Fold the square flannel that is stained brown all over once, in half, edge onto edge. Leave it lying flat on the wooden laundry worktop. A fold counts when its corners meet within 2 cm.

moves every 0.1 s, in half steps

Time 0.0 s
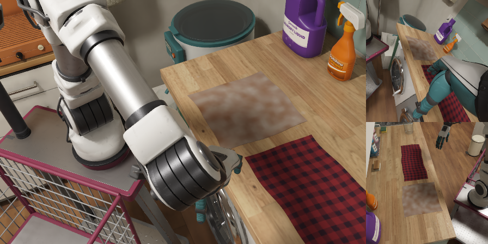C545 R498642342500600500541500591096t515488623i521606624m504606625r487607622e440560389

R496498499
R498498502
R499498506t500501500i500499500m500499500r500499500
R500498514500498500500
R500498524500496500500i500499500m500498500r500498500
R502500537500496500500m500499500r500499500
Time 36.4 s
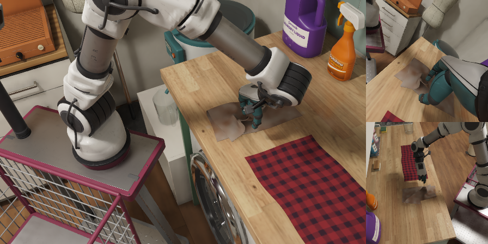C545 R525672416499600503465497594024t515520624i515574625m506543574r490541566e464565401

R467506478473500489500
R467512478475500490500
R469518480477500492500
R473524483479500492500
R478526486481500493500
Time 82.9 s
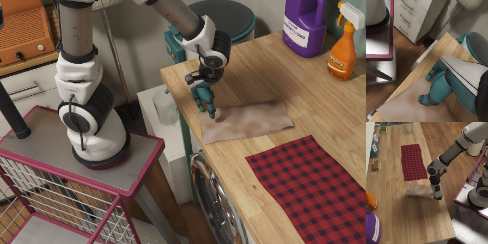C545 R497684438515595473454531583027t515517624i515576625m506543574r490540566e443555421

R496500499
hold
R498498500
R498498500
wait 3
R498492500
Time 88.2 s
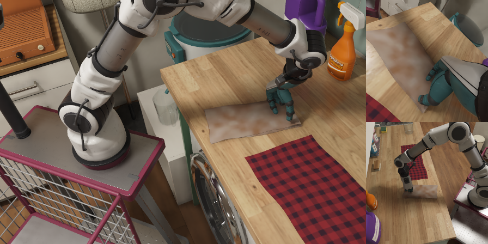C545 R550684431515595474454530583027t515517624i515575626m506543574r490540566e481573412

hold
Ri499505500
Ri499504500
R498500500
R498494500
R498488500
R498480500
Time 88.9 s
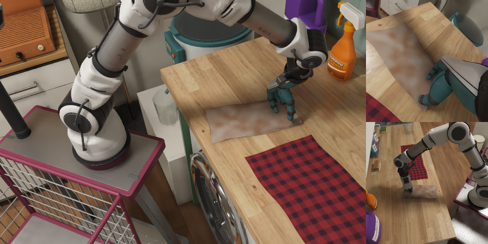C545 R551684431515595473454531583029t515517624i514579626m506543574r490540566e481573412

R496472497i500498500
R496464497i501497500
R497456495t500496500i501501500
R495450491502502500500
R493446484504504503500t500494500i500505500
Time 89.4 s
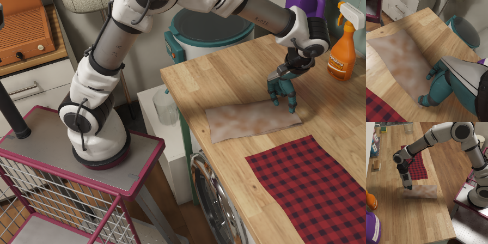C545 R551675430515595474455531584032t515515624i515579626m506543574r490540566e476570413

R490444478506504503500t500493500i500506500
R486440473508504503500t500495500
R486440467509506504500t500492500i500508500
R485440459509506506500t500495500i500505500
R481444456511508506500t500490500i500509500
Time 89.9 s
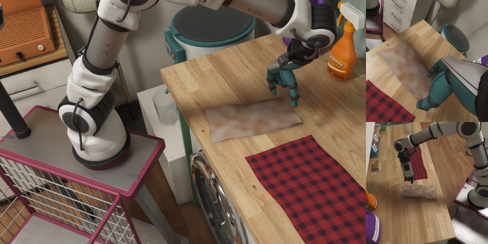C545 R548660423511597479458523588046t515505624i515589626m506543574r490540566e470566410

R481450458511508506500t500494500i500505500
R479452458511508506500t500490500i500510500
R483456460511506506500i500506500
R484464463509506504500t500490498i500509498
R486472465509506504500
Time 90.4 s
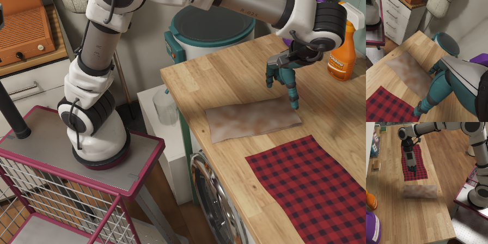C545 R544649413506599489462513592065t515492624i515602625m506543574r490540566e465565405

R488480474506504503500
R491484480504504503500
R494488491
hold
hold
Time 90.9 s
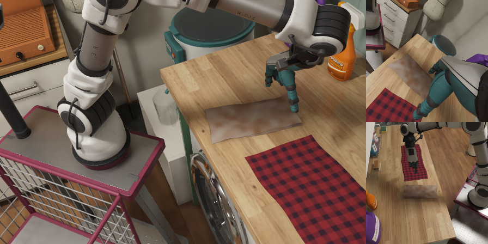C545 R542647409504600492465509593070t515488623i515602625m506543574r490540566e464564404

hold
hold
hold
hold
hold
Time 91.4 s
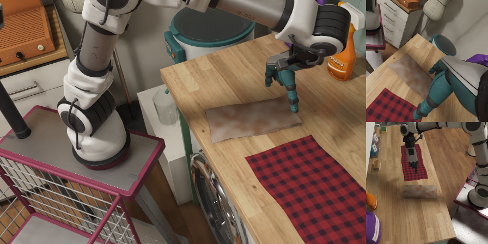C545 R542647409504600491465509593070t515488623i515602625m506543574r490540566e464564404

hold
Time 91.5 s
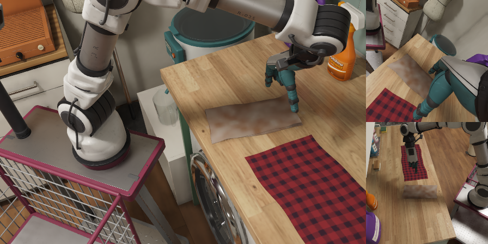C545 R542647409504600491465509593070t515488623i515602625m506543574r490540566e464564404

hold
hold
hold
hold
hold
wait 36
done
